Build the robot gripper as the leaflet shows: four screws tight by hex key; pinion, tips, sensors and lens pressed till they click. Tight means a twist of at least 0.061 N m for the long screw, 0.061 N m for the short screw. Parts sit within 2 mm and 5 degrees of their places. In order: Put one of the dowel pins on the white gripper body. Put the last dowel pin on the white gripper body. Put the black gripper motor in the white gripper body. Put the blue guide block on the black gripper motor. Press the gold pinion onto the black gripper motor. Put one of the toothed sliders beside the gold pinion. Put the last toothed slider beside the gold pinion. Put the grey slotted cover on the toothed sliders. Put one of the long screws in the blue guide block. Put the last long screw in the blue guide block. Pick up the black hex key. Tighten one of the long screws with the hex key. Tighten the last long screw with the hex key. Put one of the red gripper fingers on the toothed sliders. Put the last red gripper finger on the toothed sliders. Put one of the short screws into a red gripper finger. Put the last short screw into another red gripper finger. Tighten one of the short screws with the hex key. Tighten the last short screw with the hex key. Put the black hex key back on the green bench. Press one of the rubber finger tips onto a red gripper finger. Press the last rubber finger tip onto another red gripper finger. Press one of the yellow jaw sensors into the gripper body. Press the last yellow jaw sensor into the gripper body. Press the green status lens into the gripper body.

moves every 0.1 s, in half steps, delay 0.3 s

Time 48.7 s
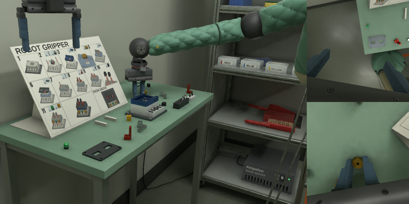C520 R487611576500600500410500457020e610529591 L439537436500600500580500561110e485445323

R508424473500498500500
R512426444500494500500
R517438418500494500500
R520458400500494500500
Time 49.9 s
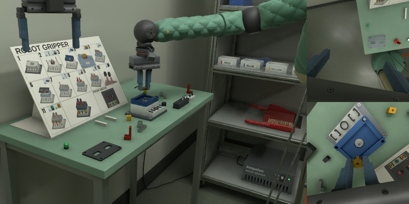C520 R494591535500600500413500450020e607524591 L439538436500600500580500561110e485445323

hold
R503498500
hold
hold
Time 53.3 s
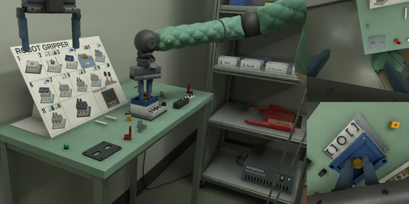C520 R494598532501600500414500449020e607528589 L439537436500600500580500561110e485445323

L503496500500500500460
L504496501500500500460
L503498500500500500460
L503498500502500501468
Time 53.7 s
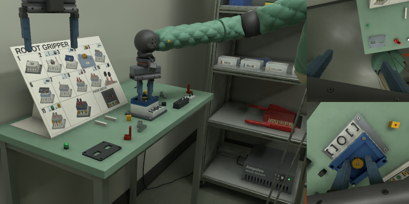C520 R494598532501600500414500449030e607528589 L439537436500600500580500561078e485445323

hold
hold
R504486501 L508490503
R504468501 L516480512500498500500
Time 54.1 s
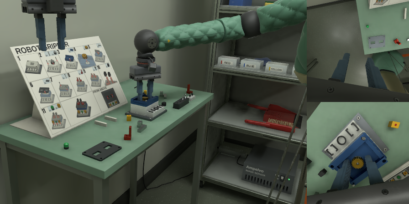C520 R494598532501600500414500449030e607528589 L439538436500600501580499561034e485445323

R505450506499502502500 L530476530500496500500
R509438514500506500500 L547482550499496502500
R519438539500514500500 L563490569499492502500
R529444572500520500500e536482529 L573494582500490500500
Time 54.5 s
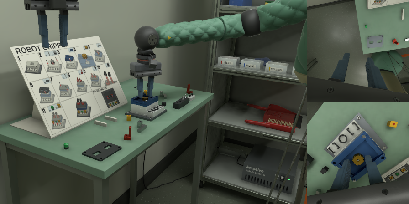C520 R495591534500600499413500451030e607525591 L443534441500600501578500562034e484446323

R538458593500526500500e550490533 L577496585501488498500
R538474593500526500500 L571498578500488500500
R537486587500526500500 L566498572500488500500
R539492591502528501500 L566504572500488500500
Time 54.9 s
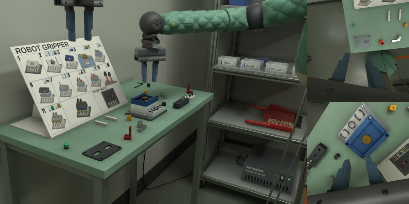C520 R500581547500600500407500463030e616520598 L457534456500600500574500567034e473466331

R539494591502528501500 L568508573500488500500
R539496594500526500500 L569522574500486500500
R540498600500526500500 L571542575500484500500e478632613
R539498591500522500500 L566562572500484500500e482588594
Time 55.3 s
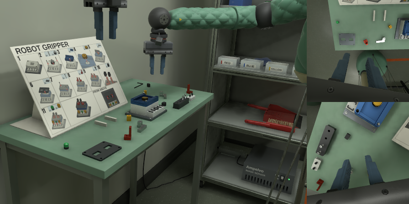C520 R507580567500600500402500482030e629518605 L470535472500600500567500574034e464499347

R532498574500516500500 L556578562500484500500e491566573
R523502552500510500500 L545592546500484500500e503566557
R516508532500508500500 L538606536500486500500
R509508514 L527608528502486501500
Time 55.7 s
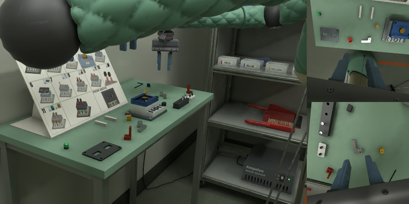C520 R515580586500600499400500498030e640517609 L483548488500600500558500582034e460519366

R505502506 L522610521502486501500
L516610515502488501500
L513608512500488500500
L508594506500490500500
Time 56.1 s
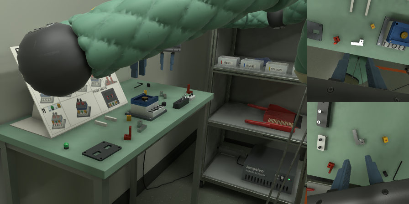C520 R517582591500600499400500502030e642518610 L490575495500600500548500588034e463533372

L508580503502494501500
L503560500502496501500
L503548500
L502528501500498500500
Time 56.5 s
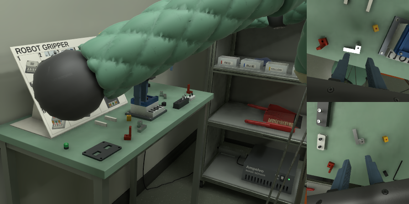C520 R517582591500600499400500502030e642518610 L491594496500600500542500591034e467542373

L503510500
hold
L503496500
hold
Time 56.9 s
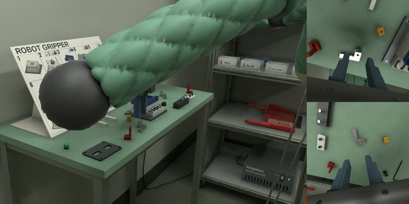C520 R517582591500600499400500502030e642518610 L491601496500600500541500591034e469545372

hold
hold
hold
L504494498
L504492498
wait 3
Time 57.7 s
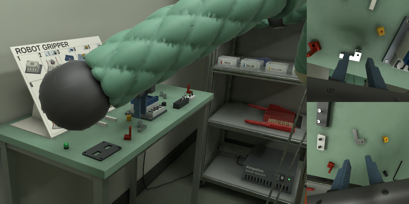C520 R517582591500600499400500502030e642518610 L491601496500600500541500591034e469544372

R503498500502500501504 L503506500
L502518501
R503496500500500500500 L500526500500498503500
L500528500
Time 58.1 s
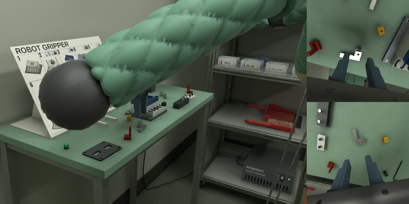C520 R517582591500600500400500502030e642518610 L491601496500600500541500591034e469545372

L501524498500500500500
L504516498
L504506498
hold
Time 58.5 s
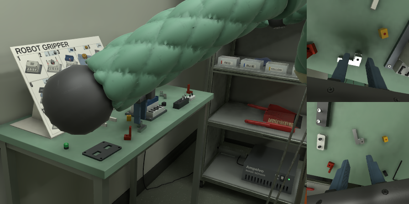C520 R517582591500600500400500502034e642518610 L491607496499600500540500592034e470547372

hold
R503498500 L503498500500500500466
hold
hold
hold
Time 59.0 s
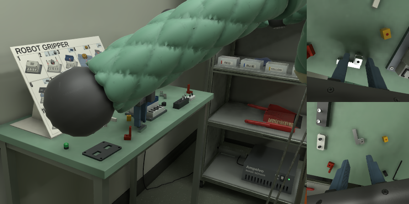C520 R517582591500600500400500502034e642518610 L491608496500600500540500591034e471547372

hold
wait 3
L502482501500510500500
L502470501500524500500
L502462501500544500500
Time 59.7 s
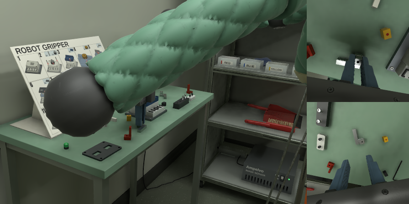C520 R517582591500600500400500502034e642518610 L491609496500600500540500591013e471547372

L503456502500562500500
L502454507500574500500e476470522
L503454512499584502500
L502458517499588502500
